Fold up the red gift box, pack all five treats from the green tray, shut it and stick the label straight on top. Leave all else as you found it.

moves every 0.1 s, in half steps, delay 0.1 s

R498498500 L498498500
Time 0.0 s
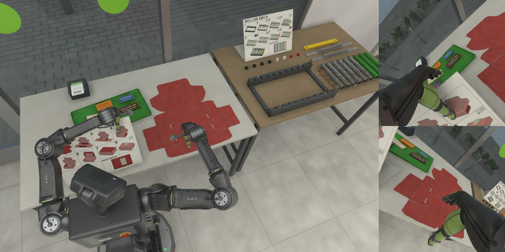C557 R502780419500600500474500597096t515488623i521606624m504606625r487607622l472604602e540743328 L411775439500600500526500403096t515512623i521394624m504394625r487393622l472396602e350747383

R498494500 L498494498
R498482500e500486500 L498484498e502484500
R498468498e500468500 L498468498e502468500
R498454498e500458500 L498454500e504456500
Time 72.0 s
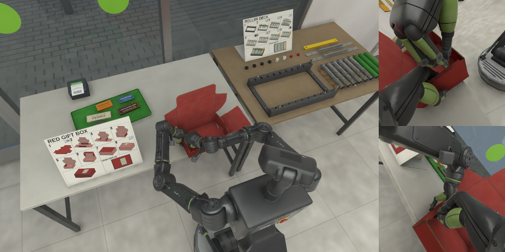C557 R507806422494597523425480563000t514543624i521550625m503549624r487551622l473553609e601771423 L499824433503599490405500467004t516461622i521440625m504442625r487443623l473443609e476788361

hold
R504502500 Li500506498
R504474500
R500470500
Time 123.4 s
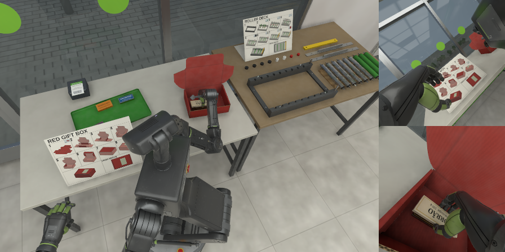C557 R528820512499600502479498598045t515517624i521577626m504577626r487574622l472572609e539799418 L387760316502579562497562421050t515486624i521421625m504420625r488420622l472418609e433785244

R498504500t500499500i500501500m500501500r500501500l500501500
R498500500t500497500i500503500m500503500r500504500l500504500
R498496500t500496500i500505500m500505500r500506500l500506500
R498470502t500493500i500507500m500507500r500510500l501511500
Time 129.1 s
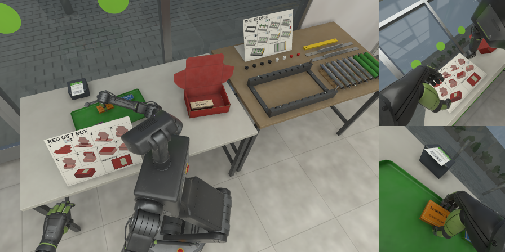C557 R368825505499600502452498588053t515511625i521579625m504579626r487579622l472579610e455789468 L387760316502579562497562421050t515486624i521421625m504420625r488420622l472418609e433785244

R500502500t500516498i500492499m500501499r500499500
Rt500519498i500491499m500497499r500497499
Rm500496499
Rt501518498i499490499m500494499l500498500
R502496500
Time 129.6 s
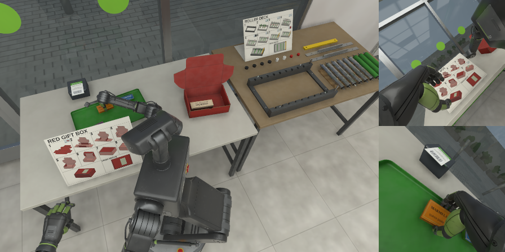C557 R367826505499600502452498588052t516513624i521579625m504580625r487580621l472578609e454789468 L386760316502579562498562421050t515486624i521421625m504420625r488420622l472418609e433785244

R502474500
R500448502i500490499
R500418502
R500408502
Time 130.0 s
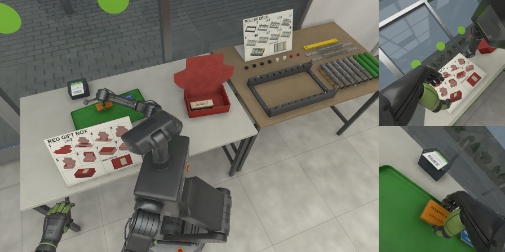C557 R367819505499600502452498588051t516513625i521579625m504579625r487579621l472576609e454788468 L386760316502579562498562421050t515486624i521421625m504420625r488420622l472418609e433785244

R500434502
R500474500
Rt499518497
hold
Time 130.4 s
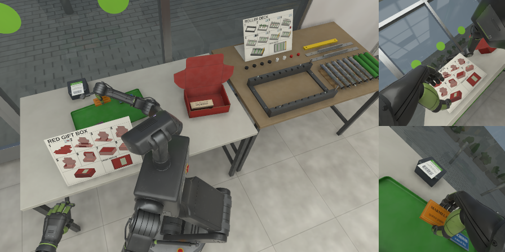C557 R367808505499600502452498588051t516513625i521579625m504579625r487579621l472576609e452784470 L386760316502579562498562421050t515486624i521421625m504420625r488420622l472418609e433785244

hold
hold
hold
R504496500
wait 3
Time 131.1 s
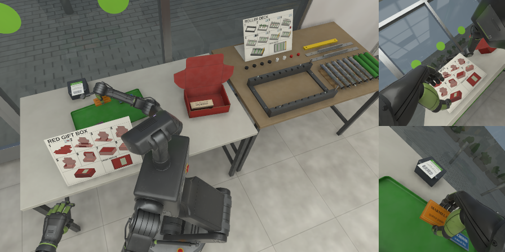C557 R367808505499600502452498588051t516513624i521579625m504579625r487579621l472576609e452784470 L386760316502579562498562421050t515486624i521421625m504420625r488420622l472418609e433785244

R552498510e550502524
R604500522500504500500e602502540
R632500528
R632500526498504500500
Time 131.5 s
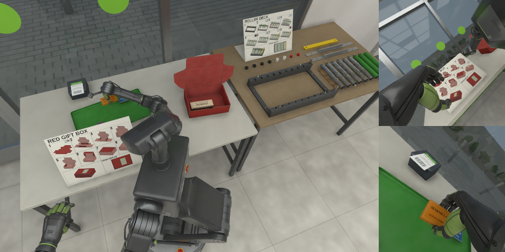C557 R385809509499600502454498589051t516513624i521579625m504579625r487579621l472576609e470784477 L387760316502579562497562421050t515486624i521421625m504420625r488420622l472418609e433785244

R628498522500504500500
R624494520500504498500
R626492518500504498500e612502488
R630488516500504498500e604522468
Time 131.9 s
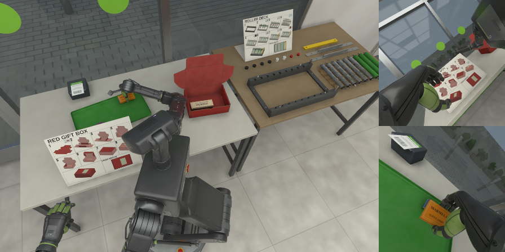C557 R408809513499600502456498590051t516513624i521579625m504579625r487579621l472576609e490782479 L387760316502579562498562421050t515486624i521421625m504420625r488420622l472418609e433785244

R634486506500506498500
R632480494500508498500
R630480482500508498500
R628482474500508498500
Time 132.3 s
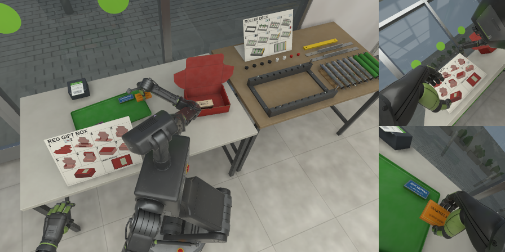C557 R436806513499600502460498592051t516513624i521579625m504579625r487579621l472576609e510788470 L387760316502579562497562421050t515486624i521421625m504420625r488420622l472418609e433785244

R628484470500508498500e578520424
R628484468500508498500e576514420
R630484468498508498500t498518498r501497500e572510414
R632484468498508498500
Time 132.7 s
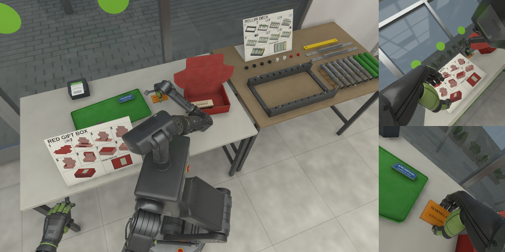C557 R463803507499600502465497594051t516513624i521579625m504579625r487579621l472576609e527793453 L387760316502579562497562421050t515486624i521421625m504420625r488420622l472418609e433785244

R632486472500508498500
R628488478500508498500
R624488496500508498500
R622490518500510498500t501519498
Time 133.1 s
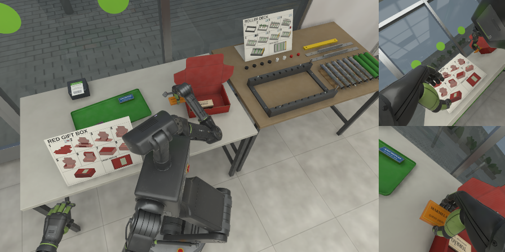C557 R490800502499600502471498596051t514513625i521578625m504579625r488580622l472576609e539794433 L387760316502579562497562421050t515486624i521421625m504420625r488420622l472418609e433785244

R622494532498510500500
R620498536498508500500
R612514534500506498500
R598534528502506498500e490516484
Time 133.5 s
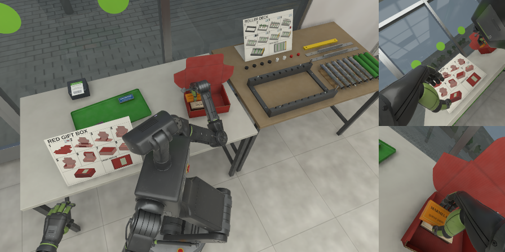C557 R517799508499600501477498597051t515513625i521578625m504579625r488580622l472576609e545791425 L387760316502579562497562421050t515486624i521421625m504420625r488420622l472418609e433785244

R558562514e470542482
R516584502e464548472
R496578498500502498500
R498552500t501515498i500492499m500497500r500498500
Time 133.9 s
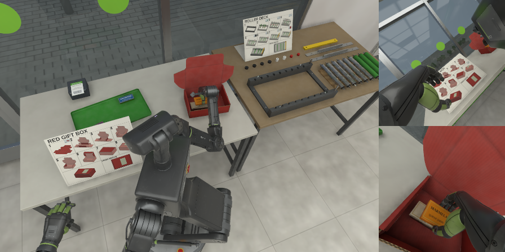C557 R527814511499600502479498598051t515513625i521578625m504579625r488580622l472576609e540797420 L387760316502579562497562421050t515486624i521421625m504420625r488420622l472418609e433785244

R500526500t500506500i500497500m500499500r500499500
R500508500t500499500i500501500m500501500r500501500l500501500
Rt500497500i500503500m500503500r500503500l500503500
Rt500496500i500505500m500505500r500505500l500506500
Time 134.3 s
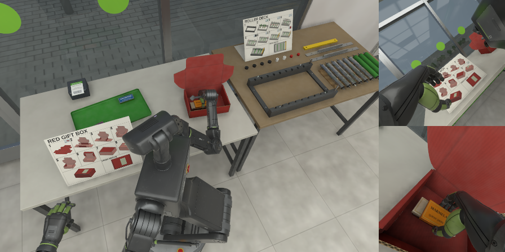C557 R528819511500600502480498598054t515511625i521580626m504580625r488580622l472577609e538800418 L387760316502579562497562421050t515486624i521421625m504420625r488420622l472418609e433785244

R498472502t500493500i500509500m500507500r500507500l501510500
R498440502t500495500i500506500m500505500
R496412500t500498500
R486402498498498500500l500502500
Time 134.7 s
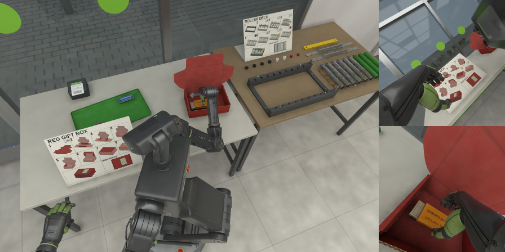C557 R527811511500600502480498598067t515505625i521588626m504587625r488587622l473587609e540797420 L387760316502579562497562421050t515486624i521421625m504420625r488420622l472418609e433785244

R446432490498496500500l499502500
R400476478500494500500l499502499
R382498470500492500500
R384498470500492500500
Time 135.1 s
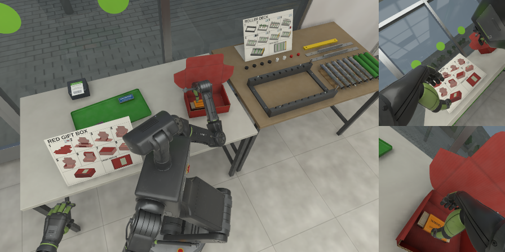C557 R513800508500600502476498597067t515505625i521588626m504587625r488588622l473588609e543793425 L387760316502579562497562421050t515486624i521421625m504420625r488420622l472418609e433785244

R384498476500492500500e472518534
R380502484498492502500t500502500i500498500m500499500r500499500l499502499
R378506500498492502500i500499500
R378508514500492500500t500501500i500499500
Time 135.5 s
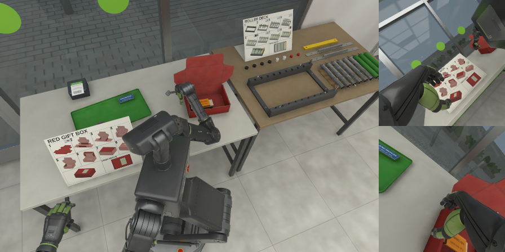C557 R488800503500600502471498596066t515506625i521587626m504587625r488587622l473586610e537797433 L387760316502579562497562421050t515486624i521421625m504420625r488420622l472418609e433785244

R382510526500492500500t500503500i500498500m500498500
R386514534500492500500t500501500i500499500m500499500
R388516536500492500500t500504500i500498500m500498500
R388518538500492502500t500500499i500501500m500501500l499504499
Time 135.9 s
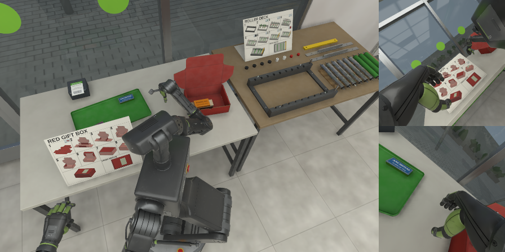C557 R463803509500600502465499594062t515508625i521585626m504586625r488587622l473585610e527796449 L387760316502579562497562421050t515486624i521421625m504420625r488420622l472418609e433785244

R390514536500492502500m500501500
R388510534502492502500i500501500
R384508532502492500500t500499500l500503499e434468564
R378508528500494502500e428462564
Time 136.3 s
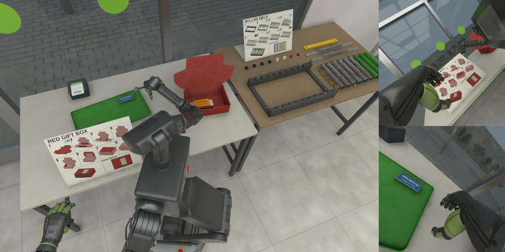C557 R436806518500600502459499591063t515508624i521586626m504586625r488587622l472589609e510791468 L387760316502579562497562421050t515486624i521421625m504420625r488420622l472418609e433785244

R374504522500494502500
R374498516
R378494508
R386492500
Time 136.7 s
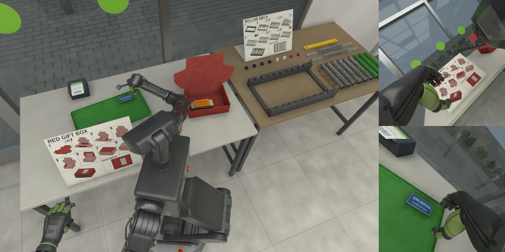C557 R413807522501600501457499590063t515508624i521586626m504586625r488587622l472590609e496784477 L387760317502579562497562421050t515486624i521421625m504420625r488420622l472418609e433785244

R424492498502498502500
R468494498
hold
hold
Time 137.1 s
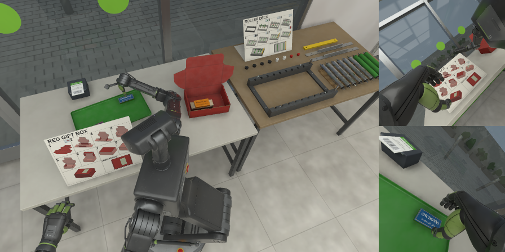C557 R400806522501600502456498590063t515508624i521586626m504586625r488587622l472590609e482780481 L386760316502579562498562421050t515486624i521421625m504420625r488420622l472418609e433785244

hold
hold
R498500496
R498500496
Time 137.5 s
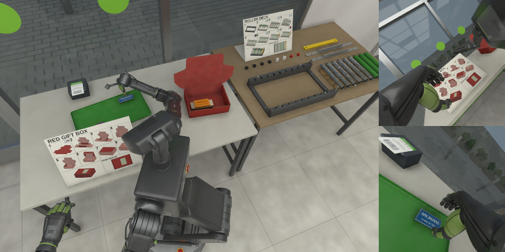C557 R400806522500600502456498590063t515508624i521586626m504586625r488587622l472590609e482780481 L387760316502579562497562421050t515486624i521421625m504420625r488420622l472418609e433785244

hold
hold
R504536500
R506574502
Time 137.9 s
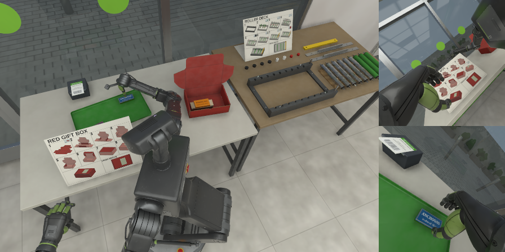C557 R399807522500600502456498590063t515508624i521586626m504586625r488587622l472590609e482780480 L387760316502579562498562421050t515486624i521421625m504420625r488420622l472418609e433785244

R508576500498500500500
R508552500
R504540498
R502536496t500507500i500495500m500494500r500494500l500495500
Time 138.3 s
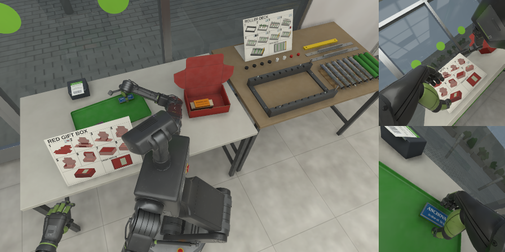C557 R401822522500600501456499590063t515508624i521586626m504586625r488587622l472590609e484786477 L387760317502579562498562421050t515486624i521421625m504420625r488420622l472418609e433785244

R500518498t500511500i500489500m500488500r500488500l500488500
Rt500512500i500489500m500488500r500488500l500490500
R500498498t500511500i500488500m500488500r500488500l500494499
R500500498t500498500i500488500m500494500r500488500l500492499
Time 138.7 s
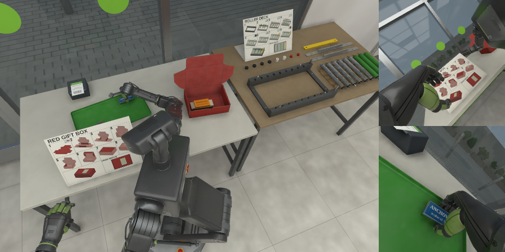C557 R401825522500600502456498590043t515517625i521575626m504575626r487574622l473579609e484788476 L387760316502579562497562421050t515486624i521421625m504420625r488420622l472418609e433785244

Rt500505499i500498499m500500499r500499500l500494500
R500500500t500514498i500497499m501501499r500499499
Rt501522496i500497498m501499499r500502500
Rt500519497i500494499r500498499
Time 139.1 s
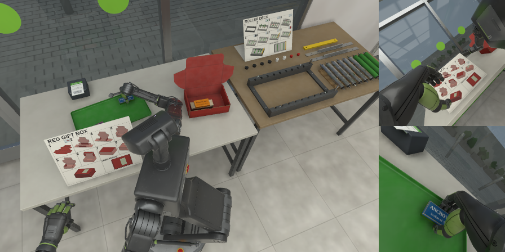C557 R400826522500600501456499590042t516517624i521574626m504574625r487573622l473573609e484788476 L387760316502579562497562421050t515486624i521421625m504420625r488420622l472418609e433785244

Rt500518497i500490498m500493499l500497500
R500496500
R500476500r501498499
R502450502
R500422502
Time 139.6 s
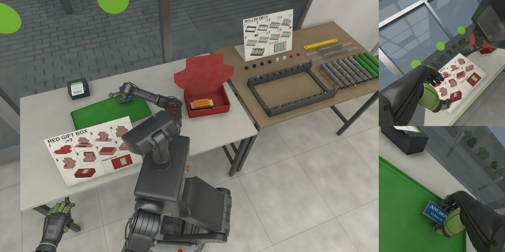C557 R400823522500600501456499590041t516518624i521574625m504574625r488574621l473570609e484786477 L387760317502579562498562421050t515486624i521421625m504420625r488420622l472418609e433785244

R498412502
R498440500r500499500
hold
hold
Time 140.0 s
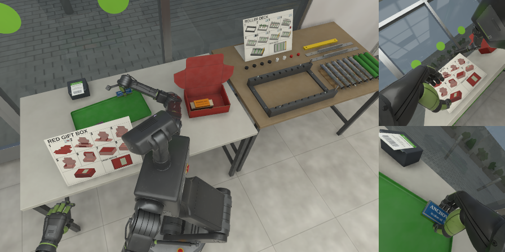C557 R400809523499600502456498590041t516518624i521574625m504574625r488574621l473570609e482782479 L387760316502579562497562421050t515486624i521421625m504420625r488420622l472418609e433785244

hold
hold
hold
R502496500
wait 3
R550494496
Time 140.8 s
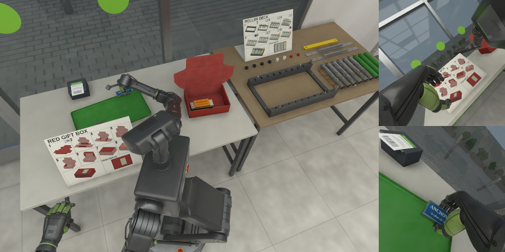C557 R400809523500600501456499590041t516518624i521574625m504574625r488574622l473570609e482782480 L387760316502579562498562421050t515486624i521421625m504420625r488420622l472418609e433785244

R600494494
R626492496500502500500
R630492496500504500500
R624488484500504500500
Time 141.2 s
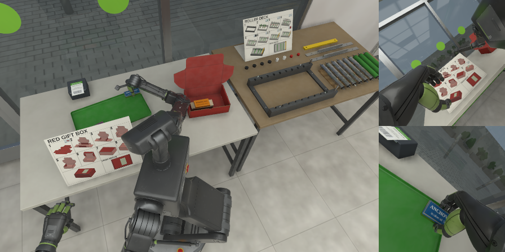C557 R417809522499600502457498590041t516518624i521574625m504574625r488574622l473570609e498783477 L387760317502579562497562421050t515486624i521421625m504420625r488420622l472418609e433785244

R618484470500506498500
R614484464500508498500
R616484464500508498500
R618486464500508498500
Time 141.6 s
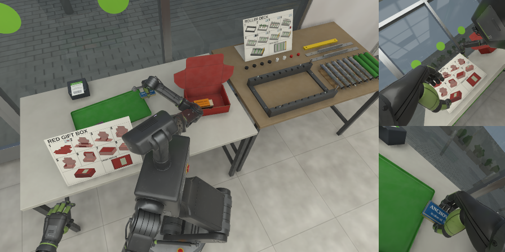C557 R442806517499600502460498592041t516518624i521574625m504574625r488574622l473570609e515791465 L387760316502579562497562421050t515486624i521421625m504420625r488420622l472418609e433785244

R620486462498508498500e570514424
R620486458498508500500e568508418
R618484456500508500500t499518496m500494498
R616482458500508498500
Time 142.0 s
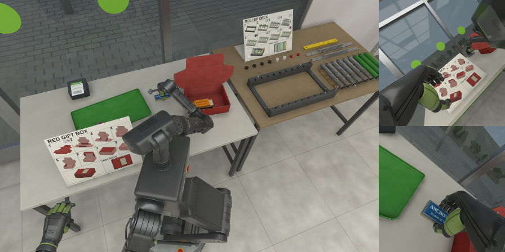C557 R467803509499600502466498594041t516518624i521574625m504574625r488574622l473570609e530795448 L387760316502579562497562421050t515486624i521421625m504420625r488420622l472418609e433785244

R618480466498508498500
R620490490498508498500
R620500514498508500500
R618500528500508500500
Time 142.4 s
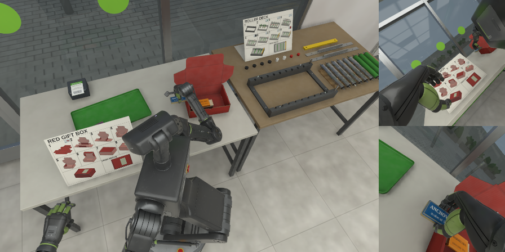C557 R493800503499600502471498596041t515518624i521574625m504574625r488574622l473570609e540795430 L387760316502579562497562422050t515486624i521421625m504420625r488420622l472418609e433785244

R614496530500508498500
R614494530500510498500
R608494528500508500500
R570496518500506500500
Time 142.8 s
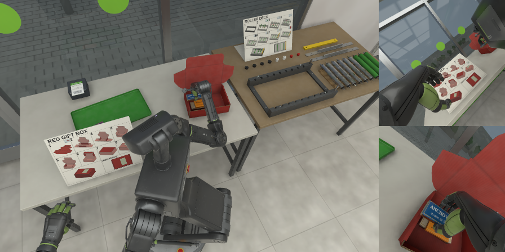C557 R518800509500600502477498597041t515518624i521574625m504574625r488574622l473570609e545791424 L387760316502579562497562421050t515486624i521421625m504420625r488420622l472418609e433785244

R526498506
R500498502
hold
hold
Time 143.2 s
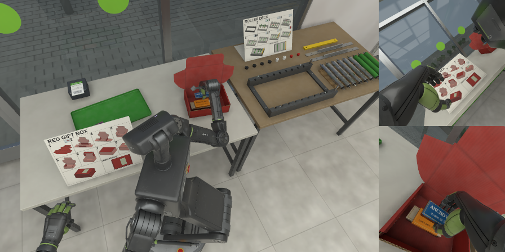C557 R528800511499600502480498598041t515518624i521574625m504574625r488574622l473570609e546789424 L387760316502579562497562421050t515486624i521421625m504420625r488420622l472418609e433785244

hold
R496500500
R494500500t501518497m500493498
hold
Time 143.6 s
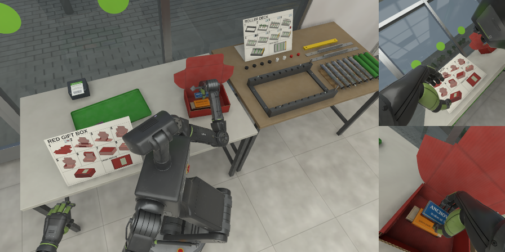C557 R527800511499600502480498598041t515518624i521574625m504574625r488574622l473570609e546789424 L387760316502579562497562421050t515486624i521421625m504420625r488420622l472418609e433785244

hold
hold
R498540502e476532492
R498580504e454558484
R498582504e458550480
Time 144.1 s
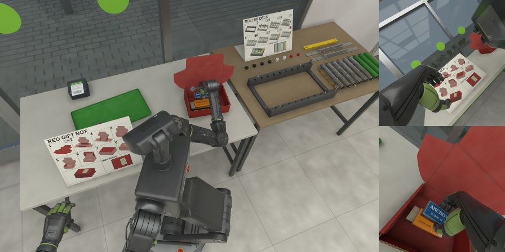C557 R527803511499600502480498598041t515518624i521574625m504574625r488574622l473570609e544792423 L387760316502579562497562421050t515486624i521421625m504420625r488420622l472418609e433785244

R498556502t501514498i499493499m500495499r500499500e476526484
R498528500t500505500i500498500m500498500
R500506498t500499500i500501500m500501500r500501500l500501500
Rt500497500i500503500m500503500r500504500l500504500
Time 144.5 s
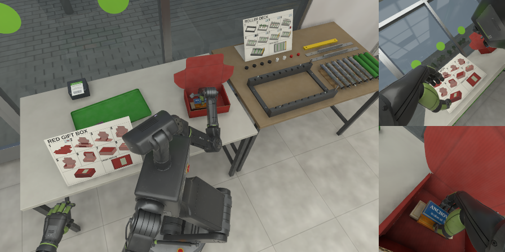C557 R527816512499600502480498598042t515517625i521574626m504574625r488574622l473570609e538799420 L387760316502579562497562421050t515486624i521421625m504420625r488420622l472418609e433785244

R500496498t500495500i500505500m500505500r500506500l500506500
R500468498t500493500i500508500m500508500r500507500l500514500
R496436496t500496500i500505500m500506500
R476422492500498500500m500503500
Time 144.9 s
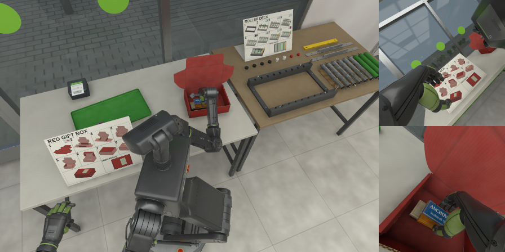C557 R527814511499600502480498598052t515513625i521580626m504580625r488580622l473578610e539798420 L387760316502579562497562421050t515486624i521421625m504420625r488420622l472418609e433785244

R450430486500496500500
R418458476500492500500
R392488470500490500500
R378500472500490500500
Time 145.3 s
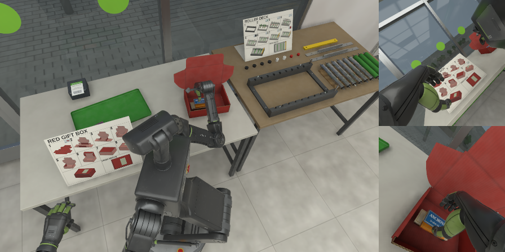C557 R518800508500600502477498597057t515511625i521583626m504583625r488583622l473585610e541794425 L387760316502579562497562421050t515486624i521421625m504420625r488420622l472418609e433785244

R376498478500490500500t500499500i500502500m500501500r500502500l500502500
R378502484498490500500
R382508488498490500500i500501500
R384512488500490500500
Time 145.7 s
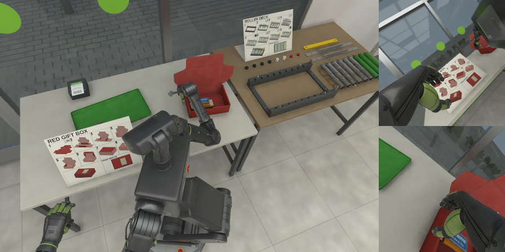C557 R492801503500600502470498595058t515510625i521584626m504583625r488584622l473587609e536797432 L387760316502579562497562421050t515486624i521421625m504420625r488420622l472418609e433785244

R386512488500490500500
R382512490500490500500
R380514492500490502500
R378516490500490502500
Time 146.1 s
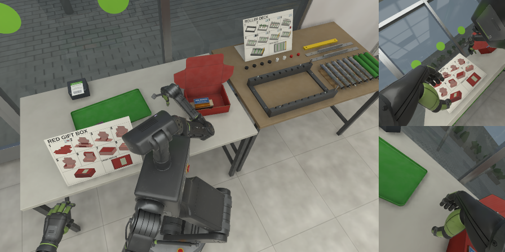C557 R467803501500600502463498593059t515510625i521584626m504584625r488584622l473587609e528799444 L387760316502579562497562421050t515486624i521421625m504420625r488420622l472418609e433785244

R378516488500490500500t500498500i500502500m500503500r500502500l500502500
R380512484500490500500
R384510480500490502500
R388506472500490502500
